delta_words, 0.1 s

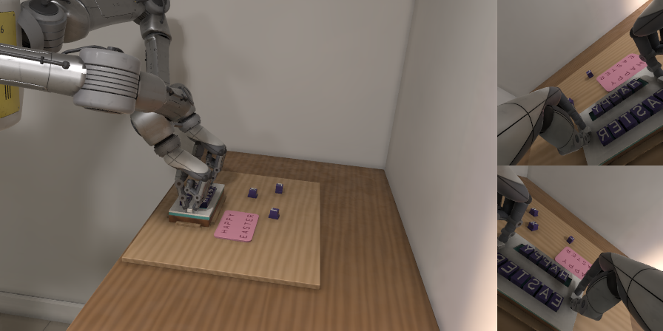R -91 531 1194, -1 100 0, 99 1 -12, 2, tips 16 35 134, 18 58 136, 7 48 68, -11 47 60. L -67 531 1378, -1 100 0, -99 -1 12, 2, tips 16 -35 134, 18 -59 136, 7 -48 68, -11 -47 60. Base. Camera 1431, 3 33 94, 100 -9 0

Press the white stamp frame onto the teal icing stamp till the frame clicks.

R up 1 close 2t500501499i500499500m500499500r500500500 L up 1 close 2t500499500i499501499m500500500r500501500
